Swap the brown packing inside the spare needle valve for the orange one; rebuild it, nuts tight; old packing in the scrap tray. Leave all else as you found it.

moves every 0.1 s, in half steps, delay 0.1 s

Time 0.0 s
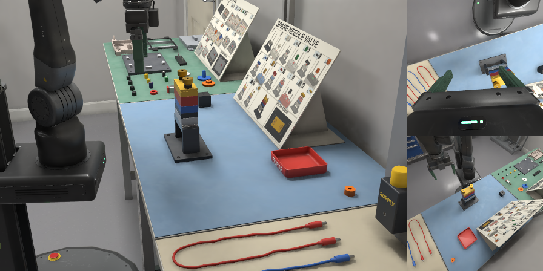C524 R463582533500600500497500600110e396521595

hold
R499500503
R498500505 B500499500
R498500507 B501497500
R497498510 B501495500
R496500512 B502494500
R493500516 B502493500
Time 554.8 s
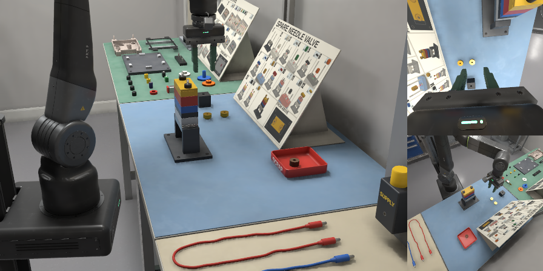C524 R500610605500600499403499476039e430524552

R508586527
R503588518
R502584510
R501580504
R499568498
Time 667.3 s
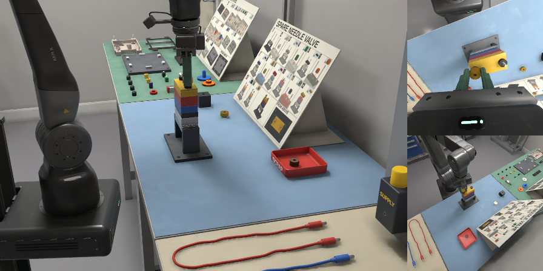C524 R489600553501600500498500600026e402521528

hold
hold
hold
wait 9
R500500500500488500500
R500500500500464500500
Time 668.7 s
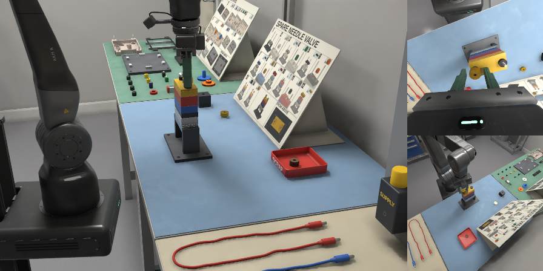C524 R489600553501600500498500600041e402521528

R500500500500446500500
R500500500500440500500
R500500500500438500500
R500498500500438500500
R500498500500450500500
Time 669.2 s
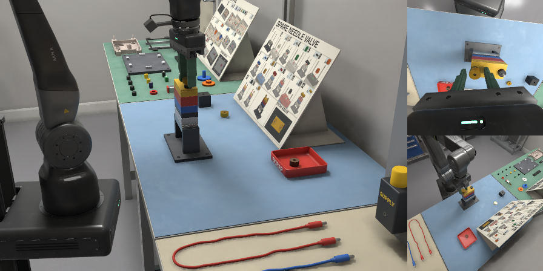C524 R489600553501600500453500589041e402521528

R500500500500474500500
hold
hold
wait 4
R500500500500500500493
hold
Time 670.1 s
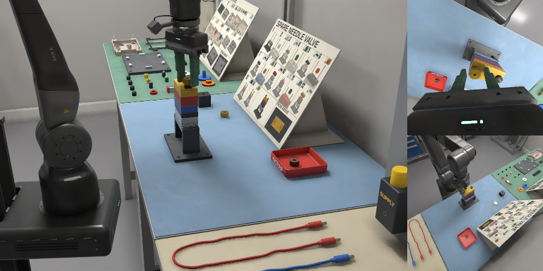C524 R489600553501600501434500576041e402521528

hold
R499500498500500500493
hold
R500498500500500500493
hold
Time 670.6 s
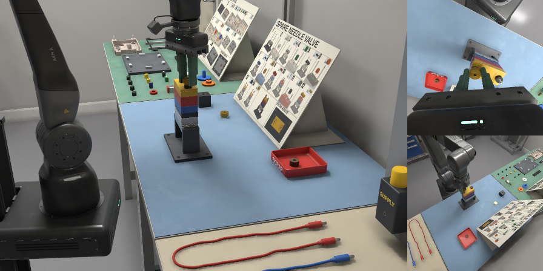C524 R489600552501600501434500575027e402521528

R500498500500500500493
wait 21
R500498500500504500500
R500498500500512500500
R500498500500520500500
R500498500500524500500
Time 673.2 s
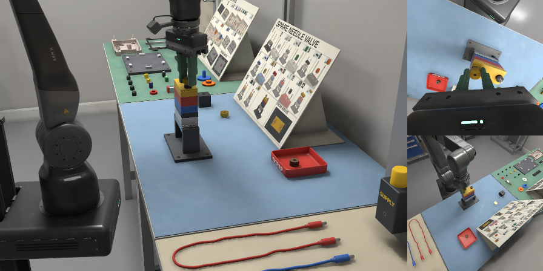C524 R489600552501600500439500579026e402521528

R500498500500524500500
R500498500500522500500
R500498500500522500500
R498498501500524500500
R498498501500524500500
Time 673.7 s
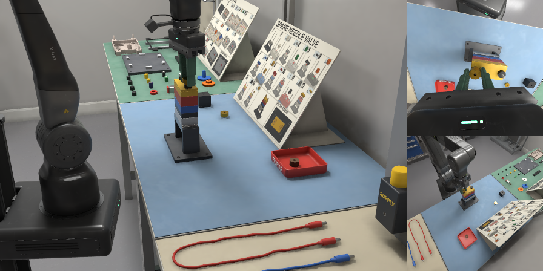C524 R489600553501600500456500590026e402521528

R500500500500492500500
hold
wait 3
R500500500500500500515
hold
hold
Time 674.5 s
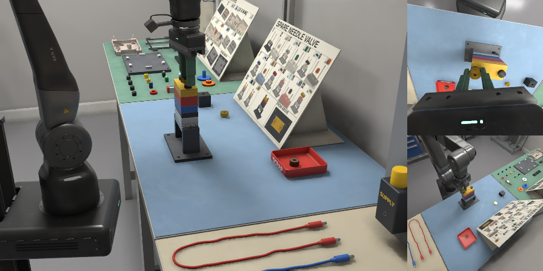C524 R489600552501600500455500589026e402521528

hold
hold
hold
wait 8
R500500500500492500500
R500500500500474500500
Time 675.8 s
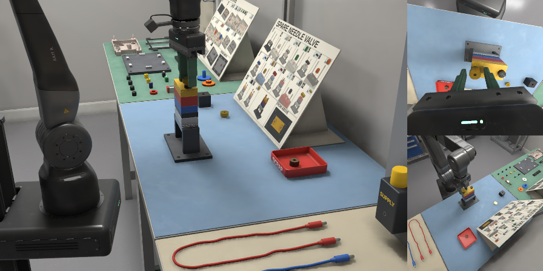C524 R489600553501600500455500589041e402521528

R500500500500462500500
R500500500500466500500
R500500500500482500500
hold
hold
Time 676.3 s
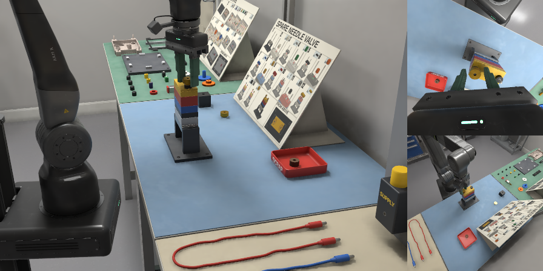C524 R489601553501600500435500576041e402521528

hold
hold
hold
hold
R500498500500500500460
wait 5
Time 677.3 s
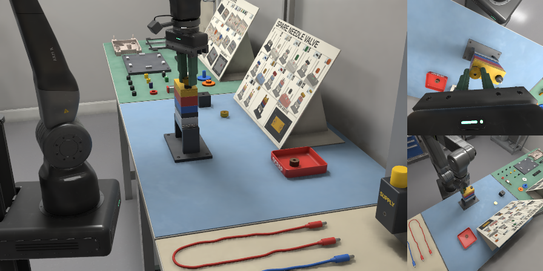C524 R490600553501600500435500576026e402521528

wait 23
R498500501500504500500
R498500501500512500500
R499500498500520500500
R499500498500524500500
R499500498500524500500
R499500498500524500500
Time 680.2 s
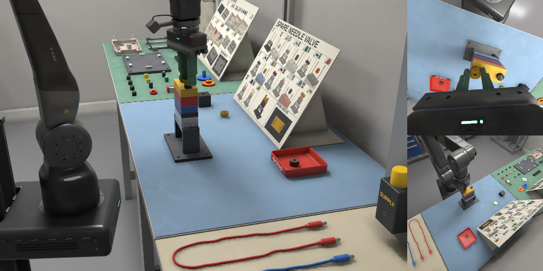C524 R490600553501600500444500583026e402521528

R500500500500524500500
R500500500500522500500
R500500500500522500500
R500500500500522500500
R500500500500516500500
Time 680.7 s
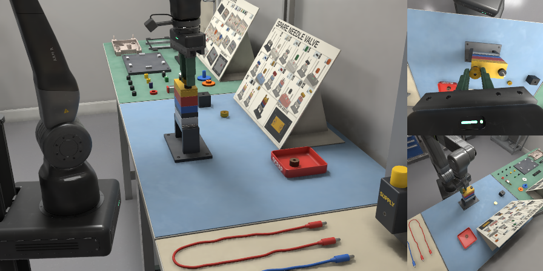C524 R490600553501600500462500592026e402521528

R500500500500510500500
R500500500500510500500
R500500500500510500500
R500500500500510500500
R500500500500510500500
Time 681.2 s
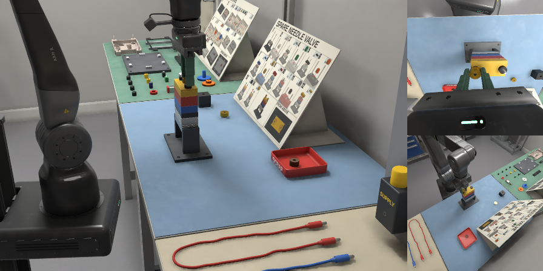C524 R490600553501600500471500596026e402521528

R500500500500508500500
R500500500500508500500
R500500500500510500500
R500500500500510500500
R500500500500510500500
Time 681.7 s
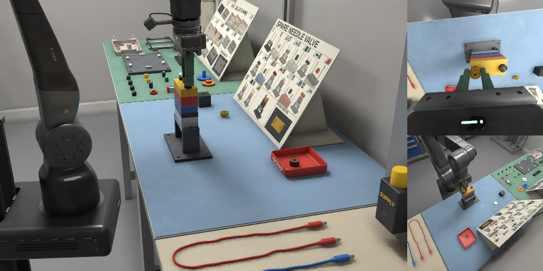C524 R490600553501600500477500597026e402521529

R500500500500510500500
R500500500500510500500
R500500500500510500500
R500500500500510500500
R500500500500510500500
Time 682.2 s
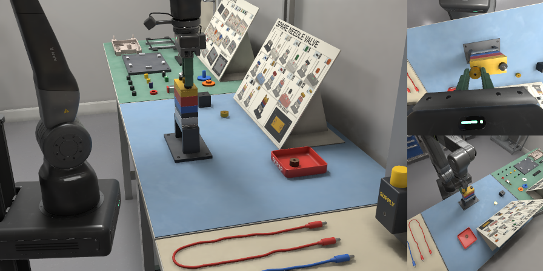C524 R490600553501600500484500599026e403521529

R500500500500510500500
R500500500500498500500
hold
hold
hold
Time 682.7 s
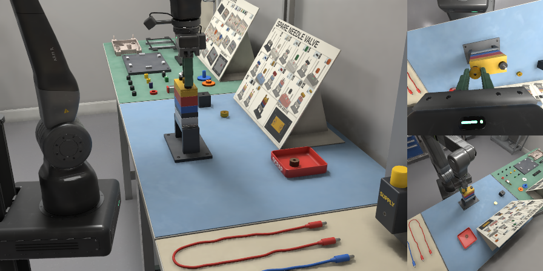C524 R490600553501600500486500599026e403521529

hold
R500500500500498500516
hold
hold
hold
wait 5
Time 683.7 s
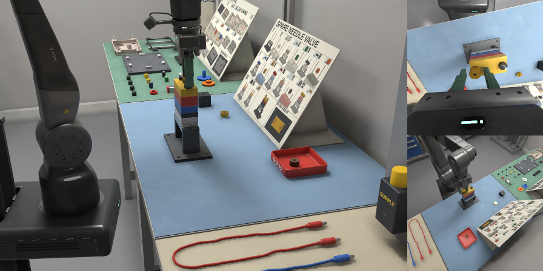C524 R490600553501600500485500599042e403521529

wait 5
R499490498
R499480498501500502500
R501464502
R504456509
R512462532500498500500
R526476556500496500500
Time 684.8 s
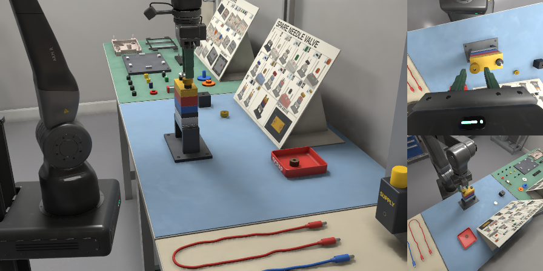C524 R490593553500600500485500599042e402521528

R537490573500494500500
R542498580500494500500
R542502580500494500500
R541506578500494500500
R541514576502494499500
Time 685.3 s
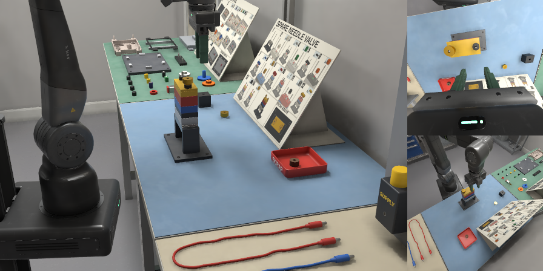C524 R499590572500600499481501598042e416521536

R538522575502494499500
R533534573
R526548571
R519562565
R514568559502498499500
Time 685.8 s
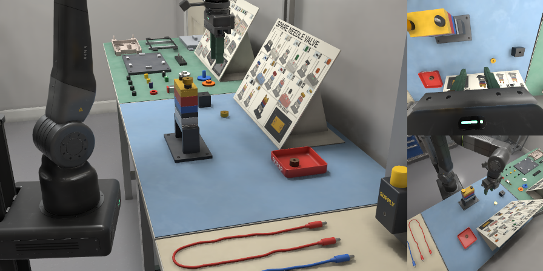C524 R509598593500600499477501597042e430523548

R511570556
R510570554
R512572551
R513576549
R511582539
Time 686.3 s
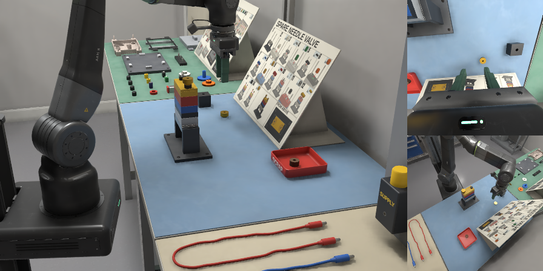C524 R513618608500600500476500597042e441528561

R508586527
R503580514
R500572504
R496560500
R496546500
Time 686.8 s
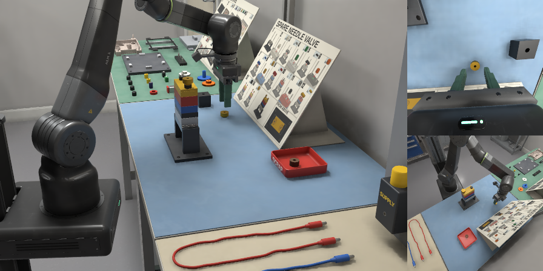C524 R516640615500600500476500597042e449534571

R497530499
R499518496
R499508496
hold
R499498498
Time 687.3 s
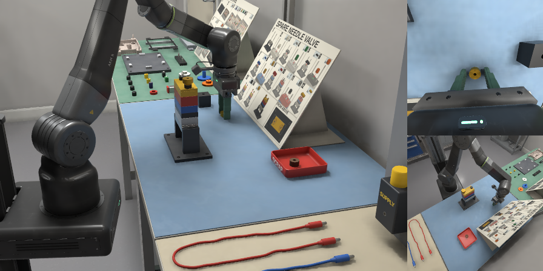C524 R515648615500600500476500597042e452536574

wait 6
R497496497
hold
R499498496
hold
hold
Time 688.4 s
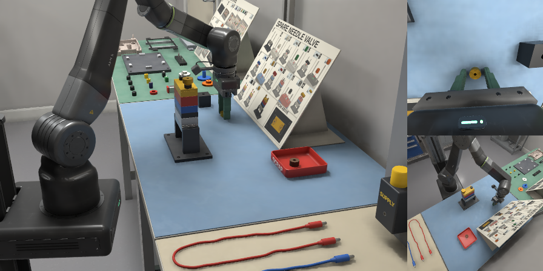C524 R515648615500600500476500597042e452536573

R499498498
R500498500500500500496
hold
R499498498
R499498498500500500496
hold
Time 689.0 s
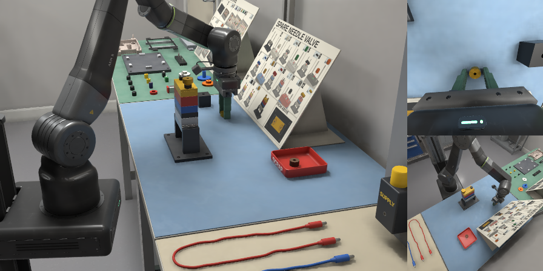C524 R515648615500600500476500597034e452536574

R499498496500500500496
hold
R499498498500500500496
R497498499
R497498499500500500496
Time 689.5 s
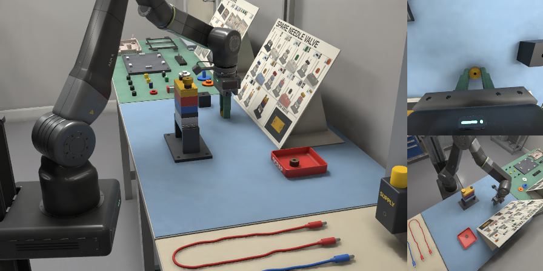C524 R516648615500600500476500597027e452536574

hold
R499498498500500500496
hold
R499498496502500499505
hold
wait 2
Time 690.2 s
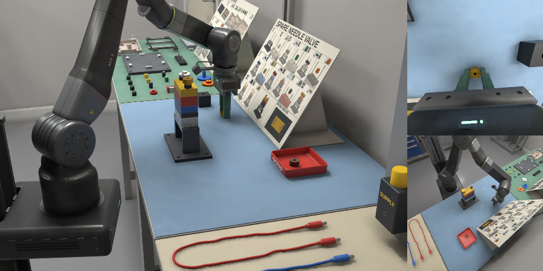C524 R515648615500600500476500597026e452536573

hold
R499488498
R497478499
R497464497
R497452497
R497436499
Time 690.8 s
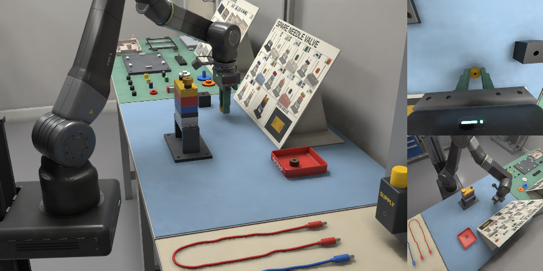C524 R515643615500600500476500597026e450535572

R497424499
R493416494
R489414487
R482416477
R479422468
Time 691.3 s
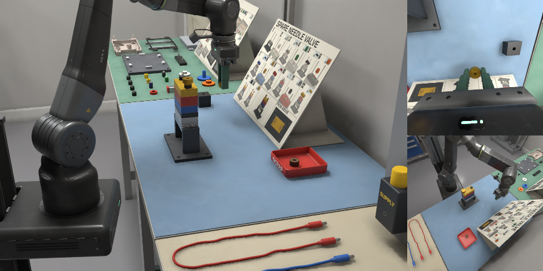C524 R514622613500600501476500597026e443530565

R474424461
R470426456
R470430452498500501500
R469432450
R468438446
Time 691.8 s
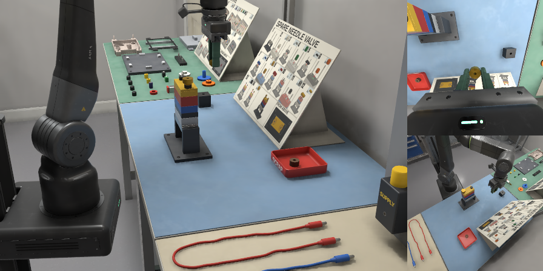C524 R506602602500600500476500597026e432524553

R463446439
R459460434
R456472431
R454484426
R454492426
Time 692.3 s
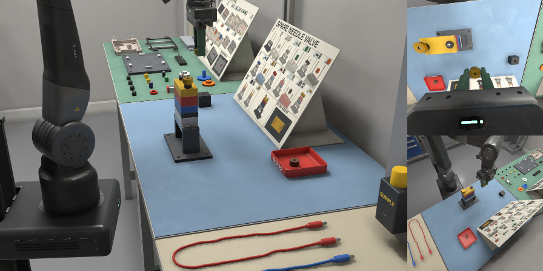C524 R496591586500600500476500597026e419521539

R453498430
R458500437
R471510453
R485522472
R494524490
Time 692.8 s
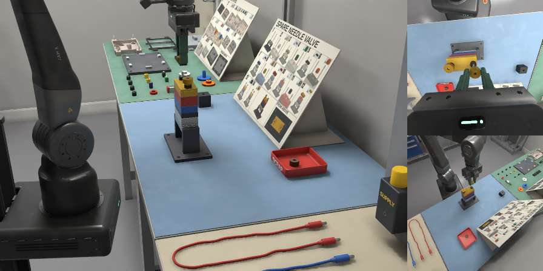C524 R485592570500600500476500597026e405521527

R497518499
hold
R500502500
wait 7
R502502499
hold
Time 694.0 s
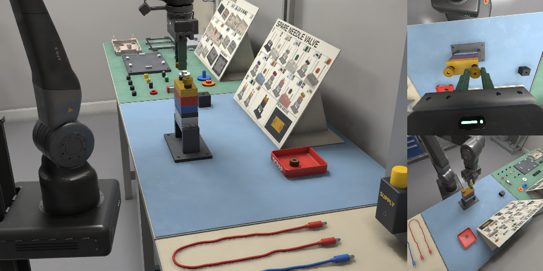C524 R485595569500600500476500597026e404521527

hold
hold
R502500499
R504502499
R504504499
R502506499
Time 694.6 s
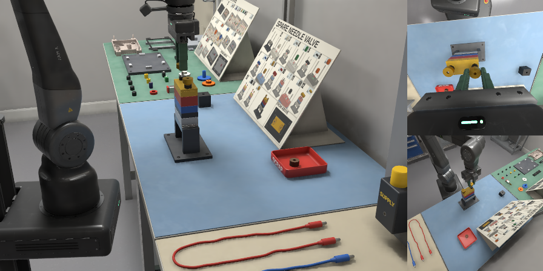C524 R485596569500600500476500597026e405521527

hold
hold
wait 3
R501500497
R501502497
R500506500
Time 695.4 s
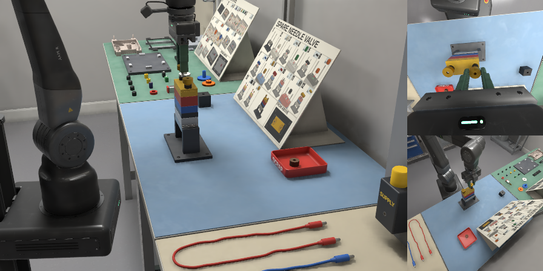C524 R486597569500600500476500597026e405521528

R500506500
R500506500
R500504500
R500504500
R501504497
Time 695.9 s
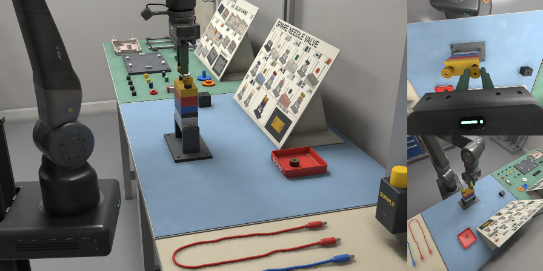C524 R486598569500600500476500597026e405521528

R501506497
R501506497
R501506497
R501500497
hold
hold
hold
hold
hold
R501500497500500500507
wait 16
R501500497500504500500
R501500497500516500500
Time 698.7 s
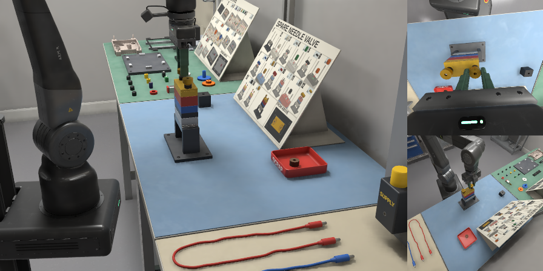C524 R486599569500600500476500597026e406521528

R501500497500526500500
R501500497500530500500
R501500497500532500500
R501500497500532500500
R501500497500532500500
